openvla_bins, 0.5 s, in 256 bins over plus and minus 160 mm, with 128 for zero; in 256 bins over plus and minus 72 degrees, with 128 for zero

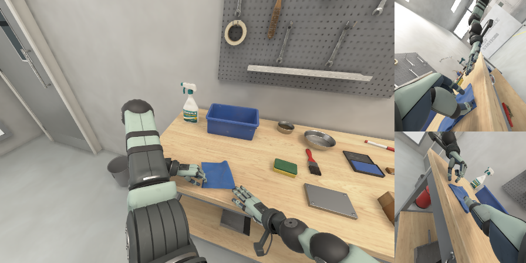R 174 299 551, -12 66 74, -33 -73 60, 25, tips 46 87 63, 23 121 81, 4 128 86, -15 123 80. L 18 213 630, 59 69 41, -80 45 38, 11, tips 13 -23 104, 13 -56 105, 6 -37 62, -8 -34 56. Camera 583, 0 -80 -60

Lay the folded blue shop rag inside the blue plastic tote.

128 128 128 128 128 128 78 128 128 128 128 128 128 128 128 128 128 128 128 118 116 119 132 109 150 43 128 128 128 128 128 128 128 128 128 128 128 128
